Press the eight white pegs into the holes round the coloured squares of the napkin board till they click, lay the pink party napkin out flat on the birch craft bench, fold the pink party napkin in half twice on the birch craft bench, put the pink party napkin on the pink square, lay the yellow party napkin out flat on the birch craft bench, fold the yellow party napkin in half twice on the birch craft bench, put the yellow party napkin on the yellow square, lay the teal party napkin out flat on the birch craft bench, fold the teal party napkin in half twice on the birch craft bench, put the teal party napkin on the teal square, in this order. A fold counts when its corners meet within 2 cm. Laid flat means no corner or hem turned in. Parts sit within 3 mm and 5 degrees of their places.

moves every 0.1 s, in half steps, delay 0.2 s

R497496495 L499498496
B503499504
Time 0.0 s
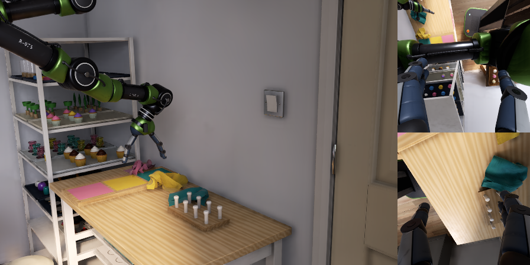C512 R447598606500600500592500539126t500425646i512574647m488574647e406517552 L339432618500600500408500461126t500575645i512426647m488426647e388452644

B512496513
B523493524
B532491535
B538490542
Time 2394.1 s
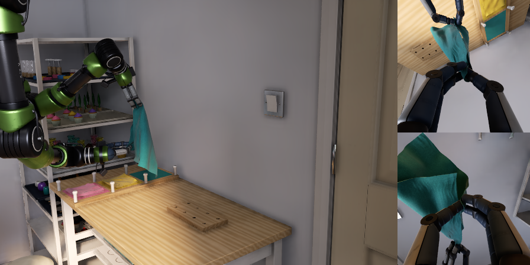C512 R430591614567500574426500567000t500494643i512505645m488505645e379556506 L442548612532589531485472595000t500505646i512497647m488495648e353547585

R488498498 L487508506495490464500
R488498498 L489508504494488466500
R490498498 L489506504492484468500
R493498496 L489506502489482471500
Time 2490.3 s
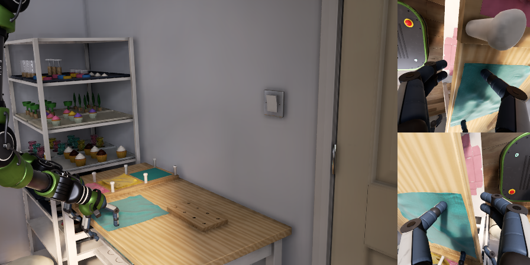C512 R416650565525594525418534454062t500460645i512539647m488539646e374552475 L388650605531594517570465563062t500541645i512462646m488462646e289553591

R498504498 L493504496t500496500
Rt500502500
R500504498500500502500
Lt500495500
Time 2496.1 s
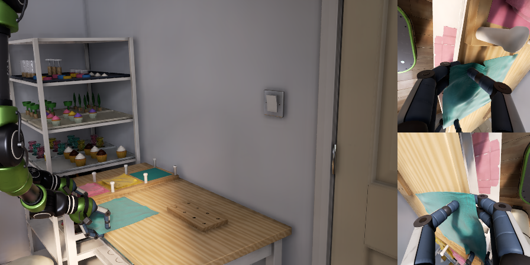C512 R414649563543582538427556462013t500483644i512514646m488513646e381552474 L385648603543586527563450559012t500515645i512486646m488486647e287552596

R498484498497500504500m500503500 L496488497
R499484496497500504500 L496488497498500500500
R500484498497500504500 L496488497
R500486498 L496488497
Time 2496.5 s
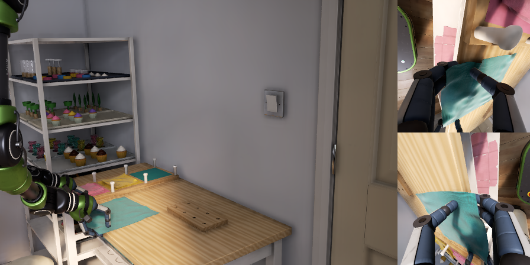C512 R414648562542583537426554461021t500480645i512518646m488519647e381552472 L385647603543586527563450559021t500520645i512482646m488481647e286552597

R500488500498500502500 L496488497
R500490500
hold
hold
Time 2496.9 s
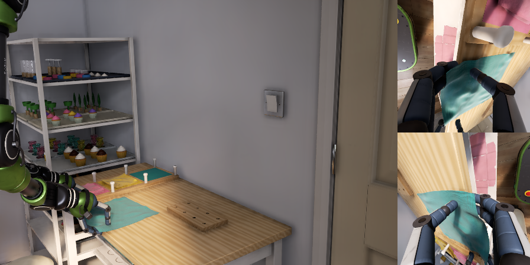C512 R414645562540584535425553460021t500480645i512518646m488519646e380551470 L384645603543586526563451559022t500520645i512481646m488481647e285551597

hold
Rt500501500i500499500m500499500 Lt500499500i500501500m500502500
Rt500504500i500495500m500496500 Lt500496500i500504500m500505500
Lm500505500
Rt500504500i500495500m500496500 Lt500496500i500504500m500505500
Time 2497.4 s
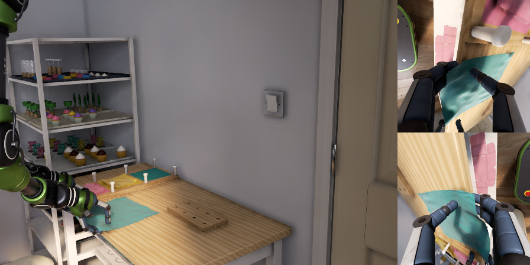C512 R415645562540585535425552460021t500480645i512518646m488518646e380551470 L384644603543586526563451560021t500520645i512482646m488482647e284551598

Rt500504500i500495500m500495500 Lt500496500i500504500m500505500
Rt500504500i500495500 Lt500496500i500504500m500505500
Rt500504500i500495500m500495500 Lt500496500i500504500m500506499
Rt500504500i500495500m500495500 Lt500496500i500504500m500506499
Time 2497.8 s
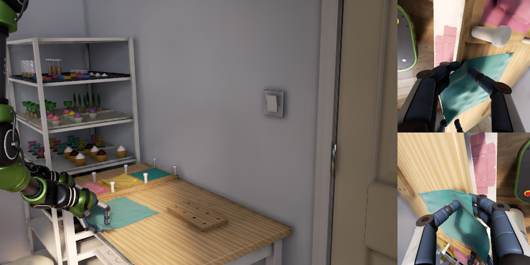C512 R415645562540585535425552460010t500485645i512512647m488513646e380551470 L384645603543586526563451560010t500515645i512487646m488488647e284551598

Rt500504500i500495500m500495500 Lt500496500i500504500m500505500
Rt500504500i500495500m500495500 Lt500496500i500504500m500504500
Rt500504500i500495500m500495500 Lt500496500i500505500m500504500
Rt500504500i500495500m500495500 Lt500496500m500505500
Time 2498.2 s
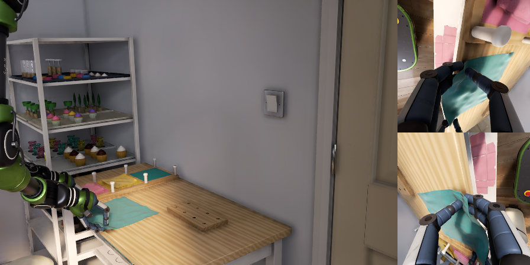C512 R415645562540585535425552460000t500490645i512507647m488508647e380551470 L384645603543586526563451560001t500510645i512491646m488494646e285551598

Rt500505500i500495500m500495500 Lt500496500i500505500m500505500
Rt500506499m500494499 Lt500495500i500505500
Rt500503499m500497499 Lt500494500i500505500
Rt500507497i500492497m500493497 Lt500495498i500503499m500505498
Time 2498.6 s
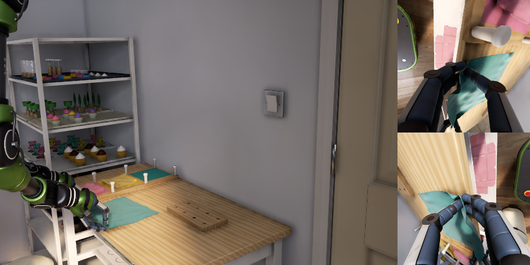C512 R415645562540585535425552460000t500492647i512504648m488505648e380551470 L384645603543586526563451560000t500508646i512495647m488496648e285551598

Rt500511495i500490495m500491496 Lt500491496i500507497m500509496
Rt500512495i500489495m500490496 Lt500488494i500510495m500512495
hold
Rm500491496
hold
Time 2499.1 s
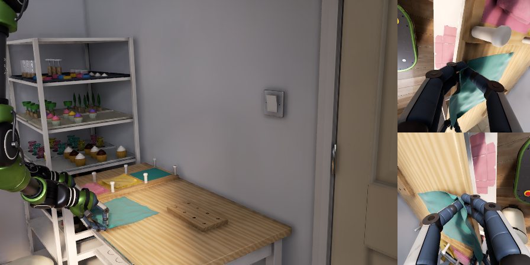C512 R415645562540585535425552460000t500492646i512504648m488504648e380551470 L384645603543586526563451560000t500507647i512496647m488496648e285551598

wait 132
R502488502497500504500 L502488502500500502500
R505476505497500505500 L503478505497500505500
R509462508494500509500 L506464509495500507500
R514454511492498511500 L510456510494500509500
R519450518492498511500 L516452513492500511500
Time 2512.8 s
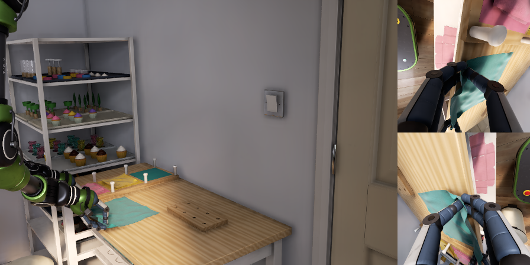C512 R415643563539586534424551460000t500492646i512504648m488504648e379551469 L384643603542587526564452560000t500507646i512496647m488496648e284551597

R522450521492498511500 L521452516492500511500
R528452524492498511500 L524456521491500513500
R531454527491498513500 L528460522491500513500
R535458529491496513500 L530464524490500510500
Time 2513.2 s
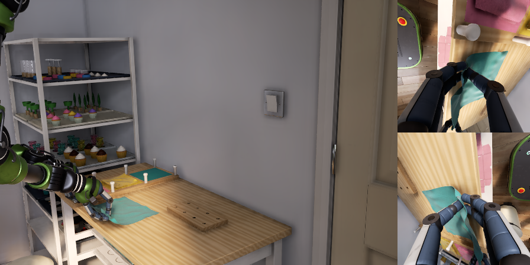C512 R417636565533589530421544457000t500492646i512504648m488504648e375550467 L386636605537591522567458562000t500507646i512497647m488496648e280550594

R537462532489496512500 L532466525490500510500
R540468532489496512500 L533470529492500511500
R542474535490496510500 L535476531492498511500
R544478535492496511500 L537482532492498511500
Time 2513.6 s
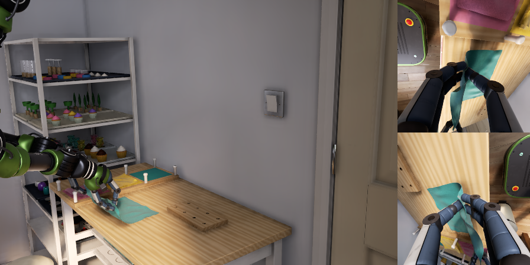C512 R423629569526593526419535453000t500492646i512504648m488504648e370551471 L391630609530594516569467564000t500507646i512497647m488496648e282551589

R544482537492496511500 L537486532492498511500
R544488537492496511500 L537490532492498511500
R546496538489496512500 L536496534492498511500
R544506535489496512500 L534504533491498513500
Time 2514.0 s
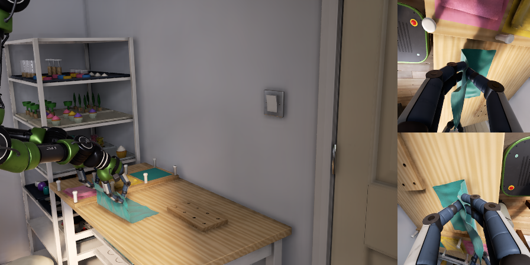C512 R430625575519596521418527450000t500492646i512504648m488504648e370553480 L397626614524596512570474566000t500507646i512497647m488496648e289553586

R542512535492496511500 L536508534492498511500
R540518536492496511500 L535514531492500511500
R540522536492496511500 L535518529492500511500
R538526534492498511500 L533524529494498511500
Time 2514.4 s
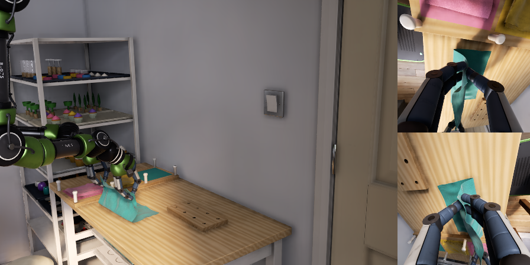C512 R437626582512598516418519446000t500492646i512504648m488504648e374555491 L403627620518598507571482568000t500507646i512497647m488496648e299555586

R535530531492498511500 L531528527494498509500
R533534529492498509500 L528532526494498509500
R531536529492496509500 L526534523492498509500
R529538526495496507500 L526536523495500507500
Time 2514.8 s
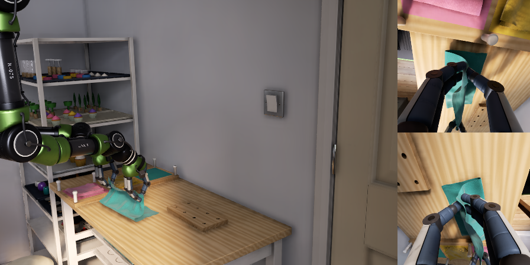C512 R444630588506599511418511444000t500492646i512504648m488504648e380556502 L409631625512599503571490569000t500507646i512497647m488496648e309556588

R528538524497498505500 L525538519497500505500
R523536519497500504500 L519534516497500504500
R516528513 L514526511
R509516508500500502500 L507516505
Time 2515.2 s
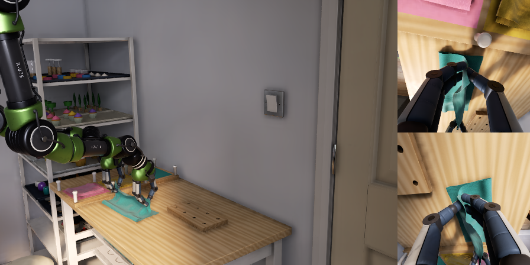C512 R449637592501600507418505442000t500492646i512504648m488504648e387555511 L413637629507600499571496570000t500507646i512497647m488496648e319556591

hold
R500500500
hold
hold
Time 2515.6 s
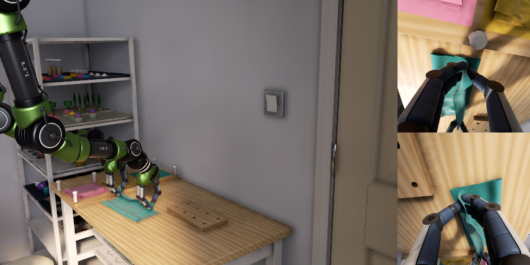C512 R451641594499600506418503442000t500492646i512504648m488504648e390554515 L415641630506600498571497570000t500507646i512497647m488496648e323555592

hold
hold
hold
hold
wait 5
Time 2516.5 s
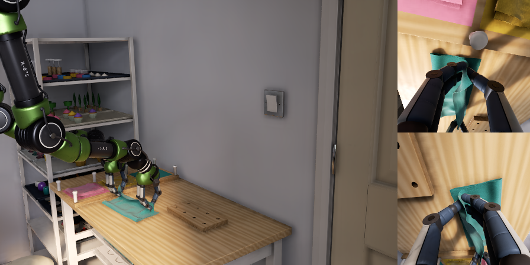C512 R451641594499600506418503442000t500492646i512504648m488504648e390554515 L415641630506600498571497570000t500507646i512497647m488496648e323555592

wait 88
R498500500
R500502502500498500500 L500500500
R502506502 L500504500
R503508505 L502508502
R505508505 L502510502500498500500
R505508507500500498500 L502510502
R505508507 L502508502
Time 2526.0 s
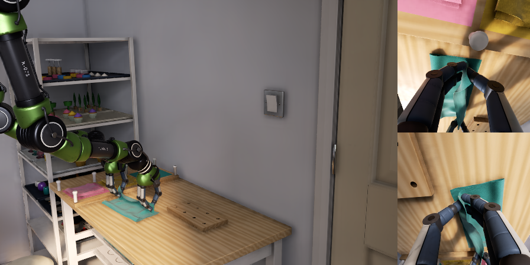C512 R451642595499600506419503442000t500492646i512504648m488504648e390554516 L415642631506600498571497570000t500507646i512497647m488496648e323555592

R503506507 L500508502
R503506505t500511495 L500506502
hold
hold
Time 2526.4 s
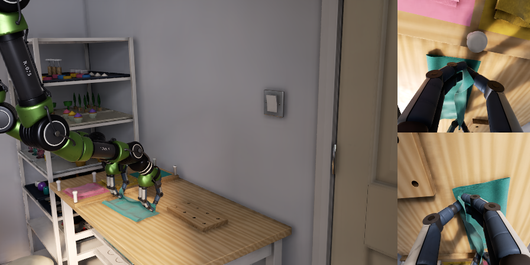C512 R452643596500600506419503442000t500492646i512504648m488504648e392554518 L416644631506600498571497571000t500507646i512497647m488496648e325555593

L498500500
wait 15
R502498500i500490495 L502500502i500508497
R505496503t500503497i500499497m500500498 L505500505t500497497i500500498m500502497
R511496508t500488499i500515499m500515499 L509500508t500513499i500485500m500486499
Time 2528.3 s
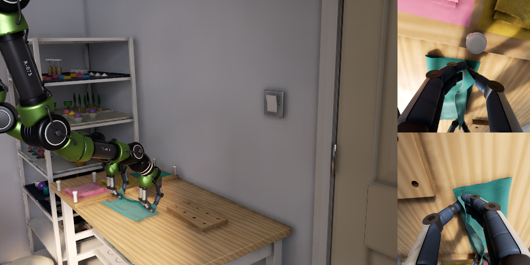C512 R453644596500600506419504442000t500492646i512504648m488504648e392553519 L416644632506600498571497571000t500507646i512497647m488496648e325555593

R512496511t500478499i500522499m500523499 L510500510t500522499i500475500m500481499
R514498511t500476500i500526500m500525500 L514496513500500500500t500524500i500474500m500474499
R514498511t500485500i500517500m500517500 L514496513t500515500i500483500m500482500
R511498508m500508500 L510496510
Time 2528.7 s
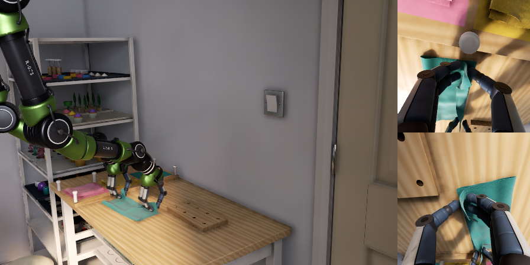C512 R454643598500600506419504442022t500479645i512517647m488518647e393553520 L417644633506600498571497571021t500521646i512482647m488484647e326555594

R509498508 L507498507i500498500
hold
L502498502
hold
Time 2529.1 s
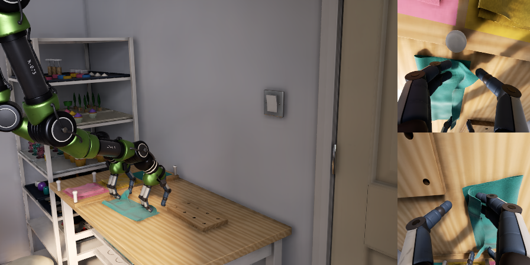C512 R457643600500600506419504442044t500469645i512530647m488530647e395552522 L419644635506600498571497571043t500531645i512470646m488470647e329554595

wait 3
R496498497t500504500i500495500m500496500 L497498495t500496500i500504500m500504500
R493500495t500505500m500495500 L496498491t500495500i500505500m500505500
R491500492i500495500m500495500 L494498487500502500500t500495500m500505500
R490500490t500505500i500495500m500495500 L495500485t500495500i500505500m500505500
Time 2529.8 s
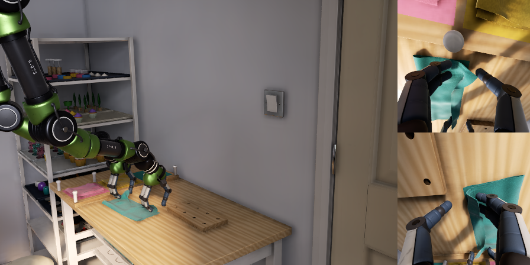C512 R457643600500600506419504442043t500470645i512530647m488529647e396552523 L419644635506600498571497571043t500531645i512471646m488471647e329554595

R490500490498498500500t500505500i500495500m500495500 L495500485t500495500i500505500m500505500
R488500489i500495500m500495500 L495500485t500495500i500505500m500505500
R492498490t500504500i500495500m500495500 L494500487t500495500i500505500m500505500
R493498493500500500500t500504500i500495500m500495500 L496500489t500495500i500505500m500505500
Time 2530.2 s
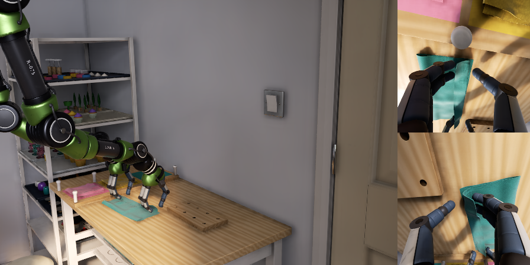C512 R455644598500600506419503442030t500476645i512523647m488523647e394552521 L419644633506600498571497570030t500524645i512477646m488477647e328555594

R495498495t500504500i500495500m500495500 Lt500495500i500505500m500505500
Rt500504500i500495500m500495500 Lt500495500i500505500m500505500
Rt500504500i500495500m500495500 L498498498t500495500i500505500m500505500
Rt500504500i500495500m500495500 Lt500495500i500505500m500505500
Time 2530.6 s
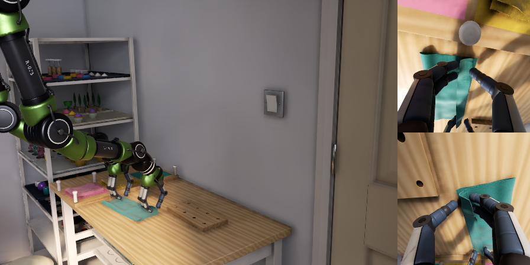C512 R454644597500600506419503441020t500481645i512518647m488517647e394553520 L418644631506600498571497570019t500518645i512482646m488482647e327555594

Rt500504500i500495500m500495500 Lt500495500i500505500m500505500
Rt500504500i500495500m500495500 Lt500495500i500505500m500505500
Rt500504500i500494500m500495500 Lt500495500i500505500m500505500
Rt500504500i500494500m500495500 Lt500495500i500505500m500505500
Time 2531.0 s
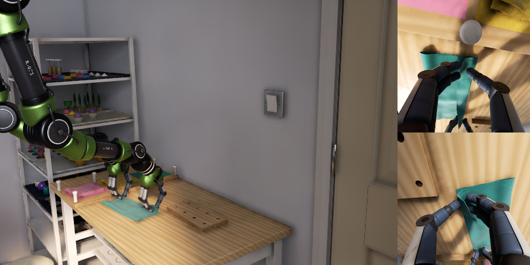C512 R454644597500600506419503441010t500485645i512512647m488512647e393553520 L418644631506600498571497570007t500512645i512488647m488488647e327555594

Rt500504500i500494500m500495500 Lt500495500i500505500m500505500
Rt500504500i500494500m500495500 Lt500495500i500505500m500506500
Rt500505500i500494500m500495500 Lt500494500i500506500m500506500
Rt500505500m500495499 Lt500496499i500507499m500506499
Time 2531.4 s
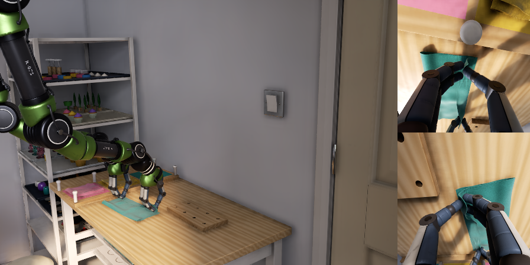C512 R454644597500600506419503441000t500490645i512506647m488507647e393553520 L418644631506600498571497570000t500507646i512492647m488493647e327555594

Rt500506500i500496499m500495499 Lt500495498i500505498m500504498
Rt500504498i500495497 Lt500490496i500509496m500507497
Rt500508496i500492496m500492497 Lt500487494i500511495m500509496
Rt500511494i500489495m500489495 Lt500487494
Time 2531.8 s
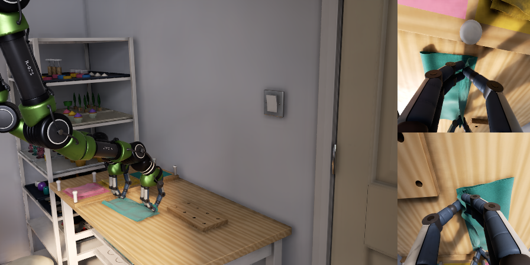C512 R454644597500600506419503441000t500491647i512504649m488504648e393553520 L418644631506600498571497570000t500507647i512494649m488496648e327555594

Rt500512495
hold
hold
hold
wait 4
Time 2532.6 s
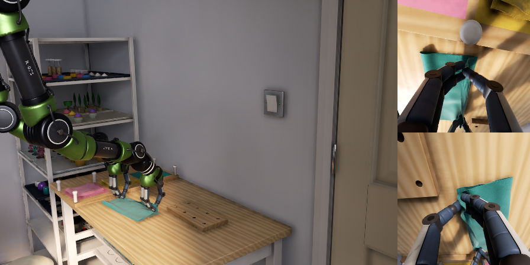C512 R454644597500600506419503441000t500492646i512503648m488503648e393553520 L418644631506600498571497570000t500506647i512494648m488497647e327555594

hold
hold
hold
hold
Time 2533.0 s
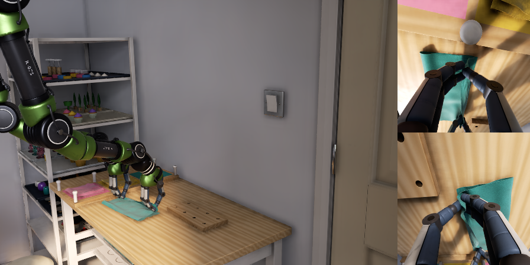C512 R454644597500600506419503441000t500492646i512503648m488503648e393553520 L418644631506600498571497570000t500506647i512494648m488497647e327555594

hold
hold
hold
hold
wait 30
